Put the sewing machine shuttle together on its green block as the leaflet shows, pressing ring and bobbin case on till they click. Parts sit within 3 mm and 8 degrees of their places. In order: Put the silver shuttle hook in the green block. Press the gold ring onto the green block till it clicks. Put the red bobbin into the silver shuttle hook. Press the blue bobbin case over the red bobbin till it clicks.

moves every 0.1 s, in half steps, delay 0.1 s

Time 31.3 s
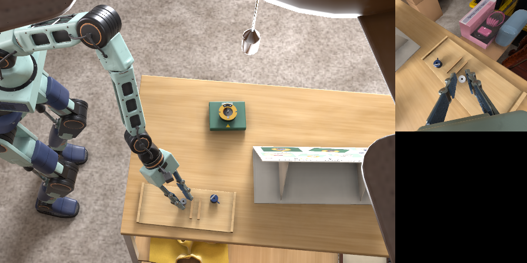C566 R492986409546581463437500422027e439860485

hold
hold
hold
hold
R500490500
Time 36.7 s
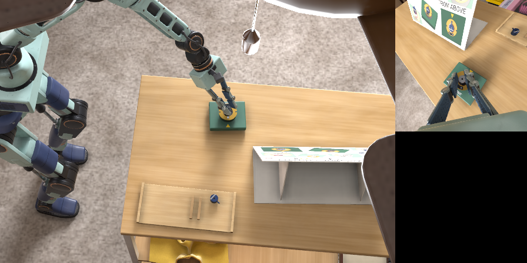C566 R528974483545581462437499423019e434856519

hold
R500504500
R500504500
R500504500
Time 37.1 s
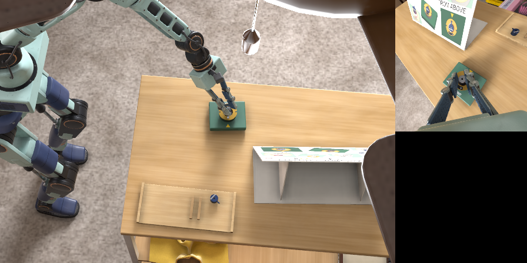C566 R528975483545581462437499423019e435857520

hold
hold
R500504500
R500508500
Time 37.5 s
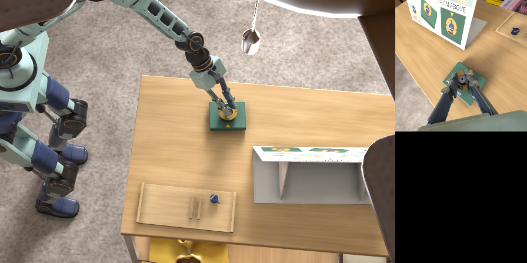C566 R528976483545581462437499423019e435857520

R501510499
R501512499
R500510500
R500506500
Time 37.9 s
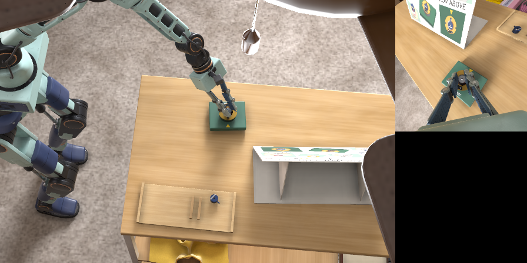C566 R528978483545581462437499423019e436859520

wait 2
R500500500
hold
R500500500500498500507
hold
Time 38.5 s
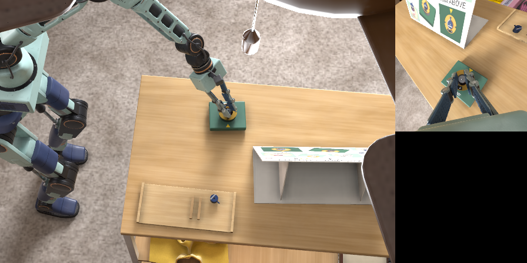C566 R528978483545581462437499422019e436859520

hold
hold
hold
hold
R500488500
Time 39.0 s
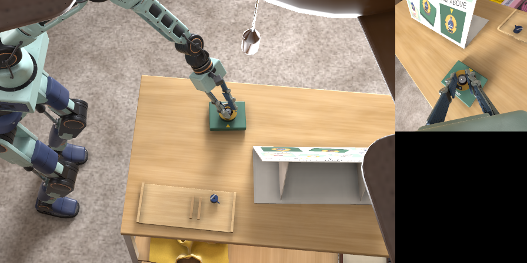C566 R528978483546581463437499422027e436859520

R502474496
R506456480
R512448459
R504464428
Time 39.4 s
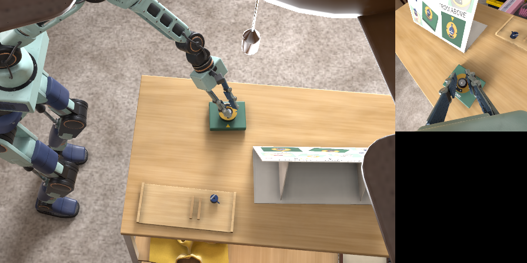C566 R530970479546581462437499422027e434854515

R491492402
R479506392
R472504390500498500500
R466504392499484499500
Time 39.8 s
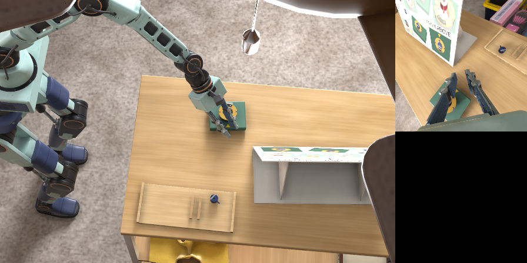C566 R526969456546581463438499422027e434851501

R463506395499466496508
R463506401497450494500
R463504404496440493524e469492374
R464504405498436491500e460504352
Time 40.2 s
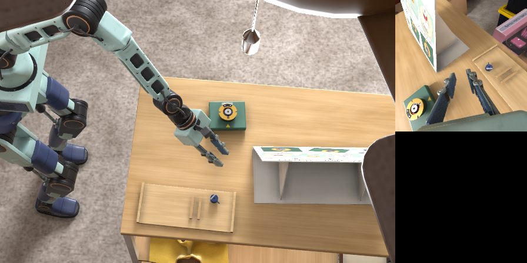C566 R518970434559578479468499405044e429849480

R465504402499436490519
R468512409500442492500
R475524422502452493508
R488534449503472497500
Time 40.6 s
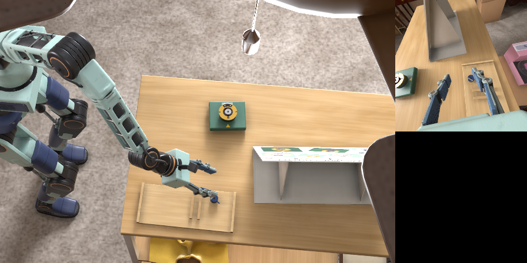C566 R511973415567574507511500401064e424857455

R500538470501490499500
R507526490
R506514497
R503506500
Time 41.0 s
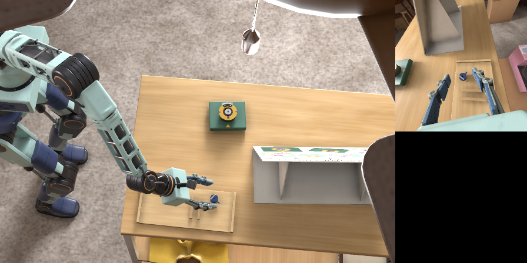C566 R511979411567574511516500401064e426864450

hold
hold
hold
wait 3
R506506500499500501481
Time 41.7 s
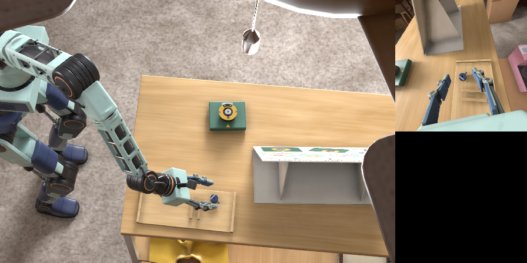C566 R512979411567574511515500401064e426864450

R513514502499500501469
R517526504
R514530503
R508526500
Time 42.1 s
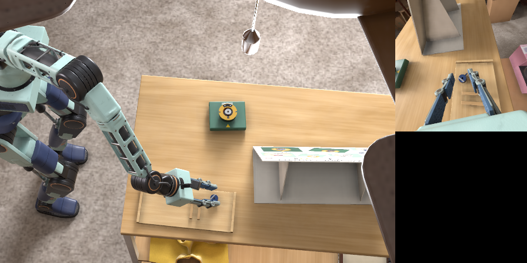C566 R515984412566574510516500401033e428868450

R504514499
R500506500
hold
hold
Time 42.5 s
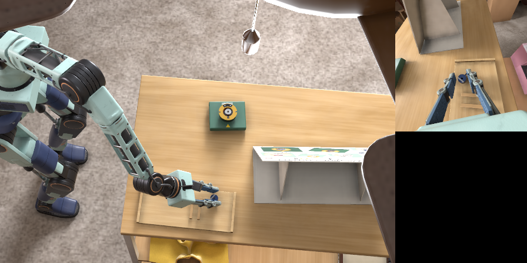C566 R515986412567574510515500401033e429870449

hold
R500500500500500500484
hold
hold
hold
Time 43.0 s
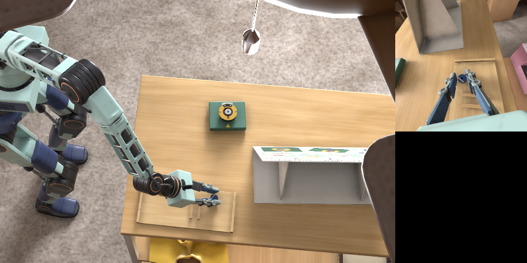C566 R515986412567574510515500401024e429870449

hold
R500500500500500500492
hold
hold
R500490500
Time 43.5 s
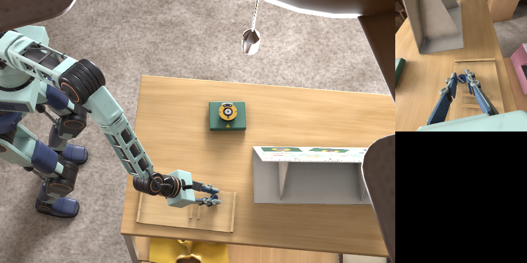C566 R515986412567574510515500401024e429870449

R500478500
R501464504
R501458510
R502464511
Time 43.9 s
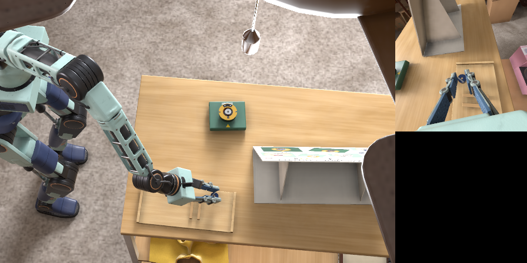C566 R515979413567574510515500401024e428864452

R502478511
R501492507
hold
hold
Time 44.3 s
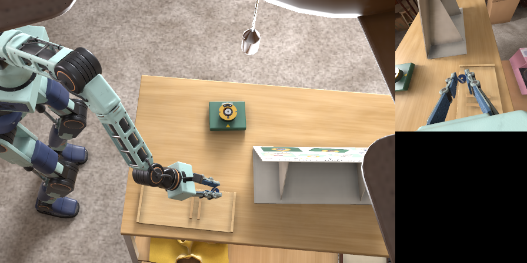C566 R516976414566574510515500401024e427862453

hold
R501494510
R503488524500502500500
R506476548500510503500
R508470568500520506500
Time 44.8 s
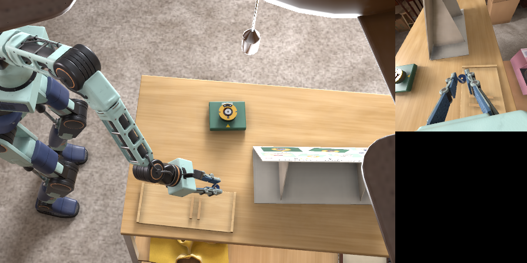C566 R516973420567574508512500401024e427858457

R512468587500532508500
R513472602500538511500
R512482608500542511500
R512492611501542510500
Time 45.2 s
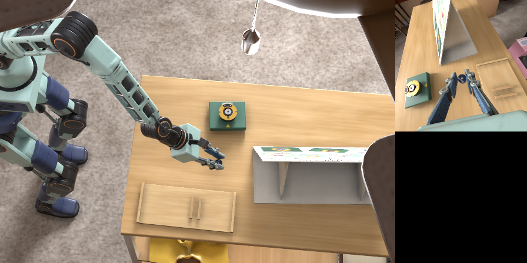C566 R519967440561578490485500401024e426846476

R512498611504542510500
R512500611504542510504
R512502611504542510500
R512502608504540510500
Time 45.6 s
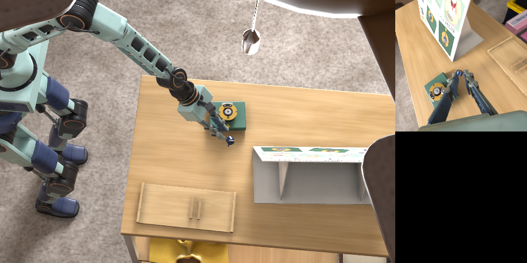C566 R522967465550583474454500411018e428844490

R510508600504530507500
R508514585504520504500
R507518561
R505520538500502500503
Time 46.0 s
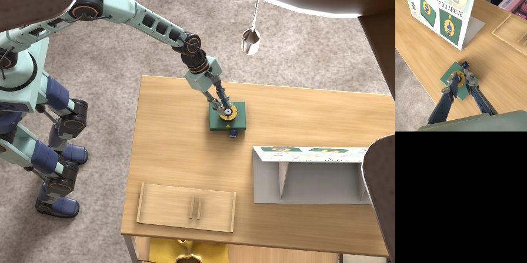C566 R524969483542585469440500420018e432849499

R503516521500500500503
R501510510500500500497
R501504504
hold
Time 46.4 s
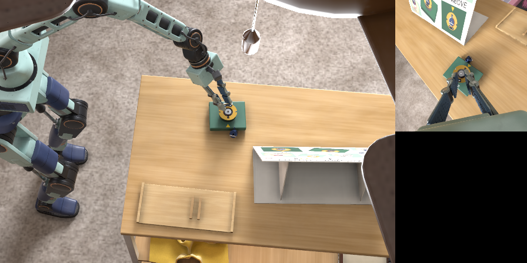C566 R524972487541585468440500420017e433850502

hold
hold
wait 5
R505500490501506501503
R509500481505514506514
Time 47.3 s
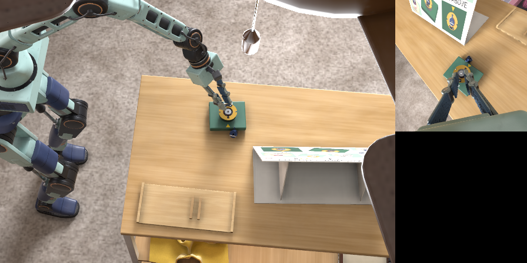C566 R524972486541585468440500420017e433851501

R514500474511530509500
R514500468518544511520
R514502468522552512500
R514502465526556511518
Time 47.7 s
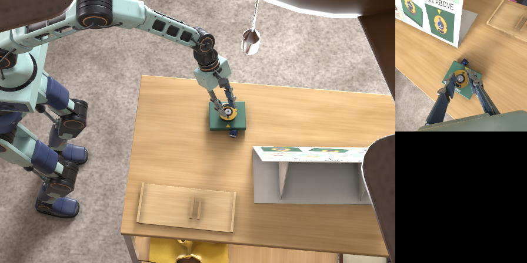C566 R527971480527591468421502439042e438858492

R514504465527556508500
R513508464527556505514
R511514465525554501500
R510516466524552500500
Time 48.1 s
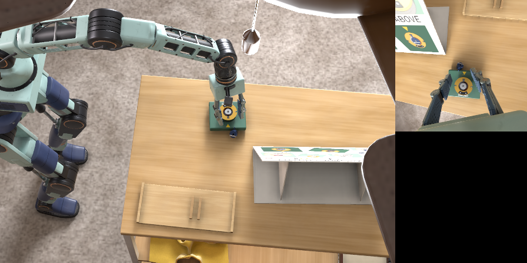C566 R530973472509598480402505479064e444871483

R507518472518538499500
R508520476511522498500
R506516483504510499500
R506510492
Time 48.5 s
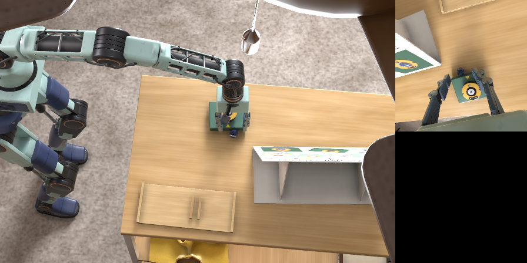C566 R532977466506599490400507504064e445878478

R504504496
hold
hold
hold
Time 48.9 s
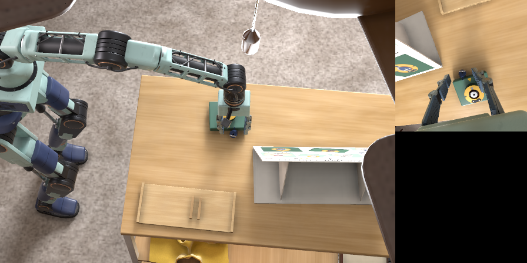C566 R533978466506599490400507505064e446879478

hold
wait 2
R500512497504504499480
R500526494507506499469
R499538493506504500500
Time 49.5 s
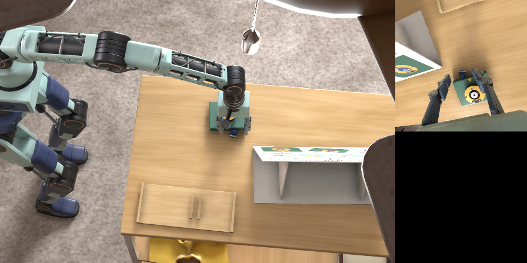C566 R532980465506600492400507507055e446881477

R500538494504502502500
R500528497
R500516500
R500506500
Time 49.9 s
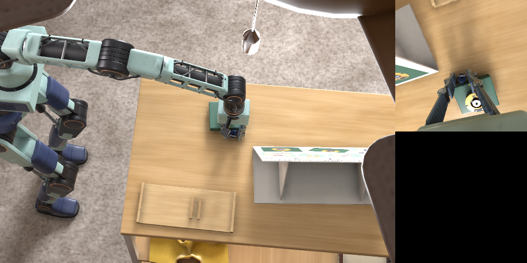C566 R533987464505600494401506508033e447886476

hold
R500500500
hold
R500500500500500500484
hold
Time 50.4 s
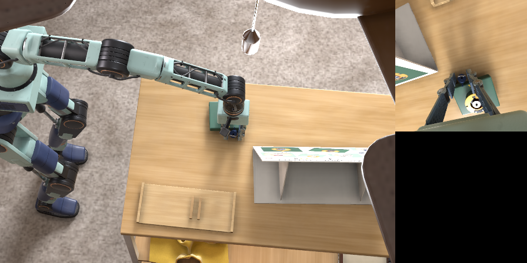C566 R532987464505600494401506508032e447886476

hold
hold
hold
hold
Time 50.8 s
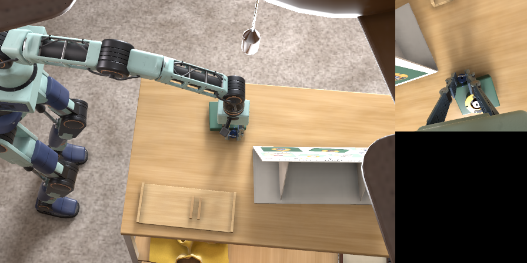C566 R532987464505600494401506508024e447886476

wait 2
R500490500
R499478496
R493462493
R489454491
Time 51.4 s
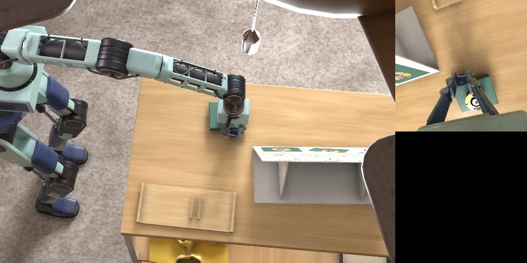C566 R532982464506600494401506508024e446882475

R489462491
R490478493
R494492497
hold
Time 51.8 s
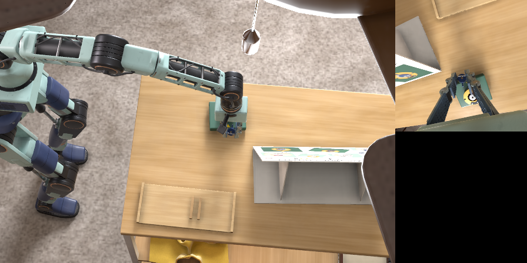C566 R530977462506600494401506508024e444877474

hold
R500500500
R499500499
R493498490499498499500
R484496479497492500500
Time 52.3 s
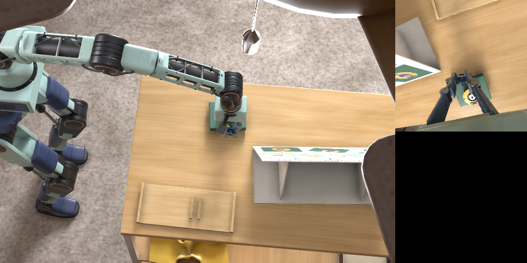C566 R529977461506600494400506508024e443876474

R475492466490474501500
R468490459479458501500
R465490459470446497500
R465492462465440494500
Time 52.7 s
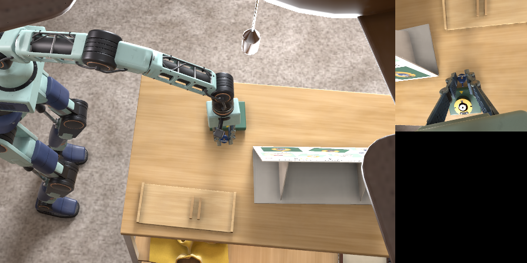C566 R523975453510598482403506478024e438865473

R465494462462438491500
R466496463464440487500
R466496466468442483500
R469498469474448483500
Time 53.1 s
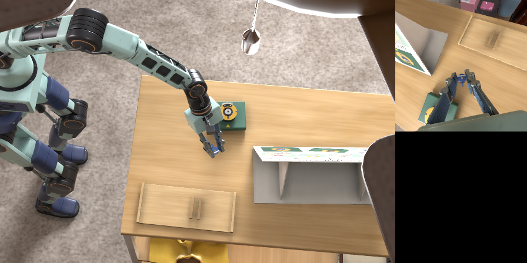C566 R515974445532588466424503435024e431850480

R471502475481454485500
R474506480489462491500
R477500483493468493500e521524597
R480498478492470491500e524532573
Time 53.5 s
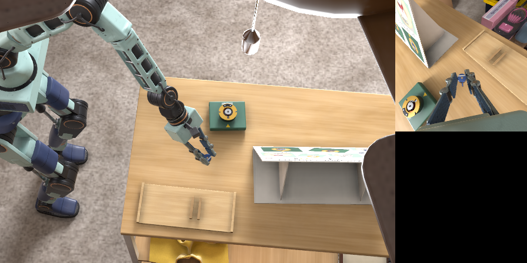C566 R509975441549582471447502415024e433850499

R482494468491462490500e521530532
R473496459492448491500e521528481
R465500453493438493500
R464500452496436496500
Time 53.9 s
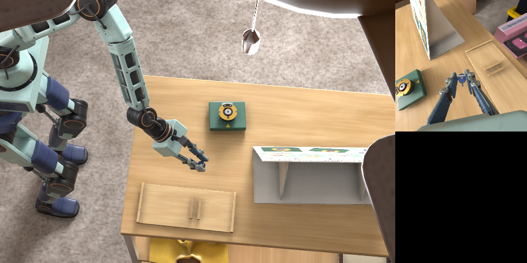C566 R503974432563577487482498402024e437856498

R464502455499436496500
R462502453499438496500
R461504449500438494500
R457506444502438490500
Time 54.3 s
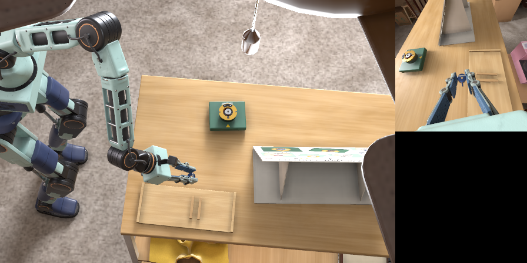C566 R495974422564575517529496404024e438864476

R453522443503450489500
R455544449502474493500
R468552462500492497500
R484546479
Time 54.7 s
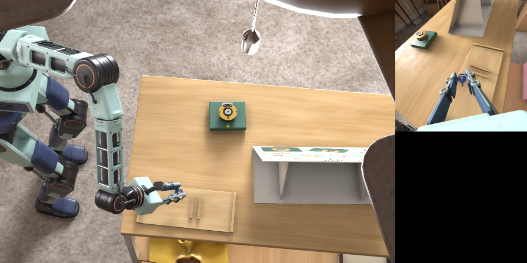C566 R486982412562571534551496414024e436877456

R495532491
R500518497
R500508500500500500500
R500506500
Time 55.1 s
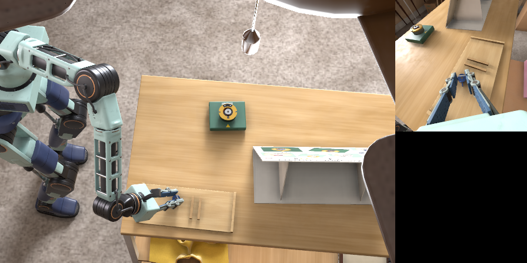C566 R485986410563570533551495414024e436880454

hold
hold
R500502500
R500500500
hold
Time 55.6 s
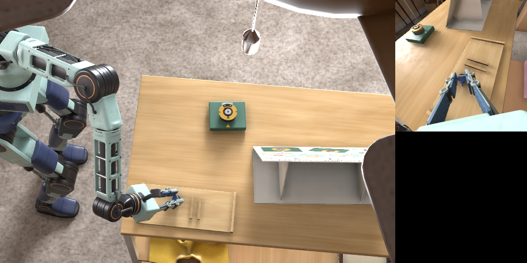C566 R485986410562570534551496414024e436880454

R500500500500500500514
R500500500500500500510
hold
hold
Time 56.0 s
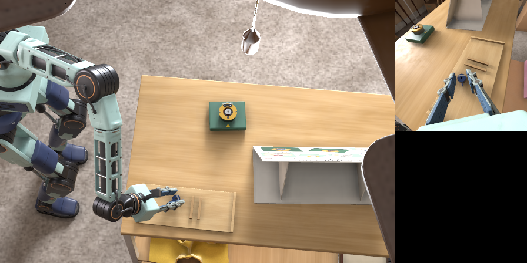C566 R485986410562571534551496414038e436880454

hold
hold
hold
hold
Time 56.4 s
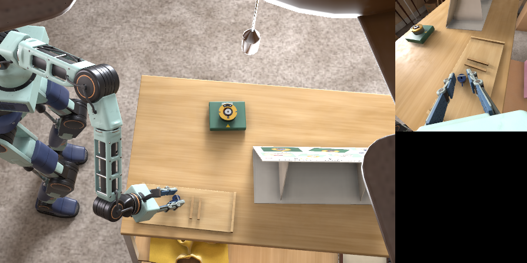C566 R485986410562571534551496414034e436880454

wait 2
R500490500500500500506
R500480500500504500515
R500478500501524501500e504466531
R500482503501546504513e508452553
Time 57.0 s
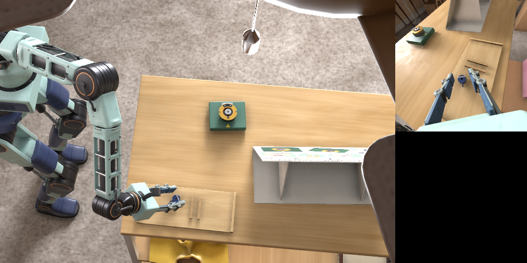C566 R485983410565571529544496410049e437876457

R498486504501558504500e507444564
R497488506501560504509
R496490504503560503500
R494492505503560503500
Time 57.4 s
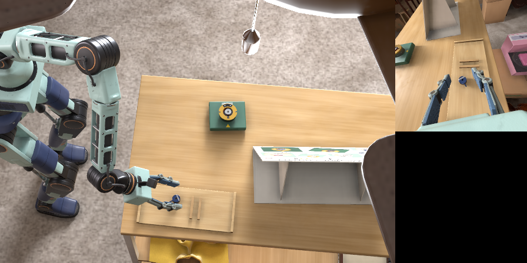C566 R485980411569572499500498400064e437864471

R493494504503556503500
R494494505503548503500
R496496504503536503500
R494500503501524501500
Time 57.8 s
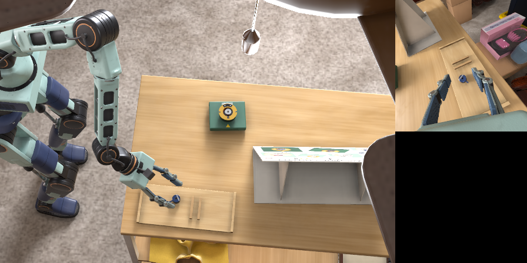C566 R483979412563574476465500406064e437858483

R496502501500514500500
R499502501499508501500
hold
R500500500500502500500
